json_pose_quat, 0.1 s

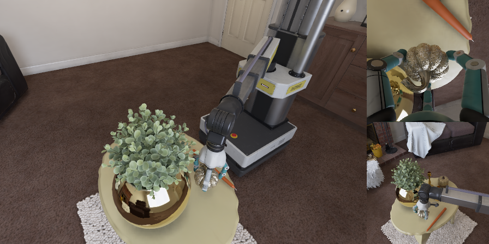R 763 370 576, 11 6 -99, -18 98 4, 85, tips 0 -55 147, 42 24 146, -42 23 146. Camera 1105 666 1198, -46 -62 -64, -83 56 5
{"arm": {"position": [0.763, 0.370, 0.576], "rotation": [0.057, -0.088, 0.994, 0.025], "gripper": 0.085, "thumb": [0.000, -0.055, 0.147], "index": [0.042, 0.024, 0.146], "middle": [-0.042, 0.023, 0.146]}}

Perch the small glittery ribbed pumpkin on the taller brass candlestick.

{"arm": {"position": [0.763, 0.370, 0.604], "rotation": [0.059, -0.088, 0.994, 0.026], "gripper": 0.070, "thumb": [0.000, -0.046, 0.147], "index": [0.029, 0.017, 0.145], "middle": [-0.030, 0.017, 0.145]}}
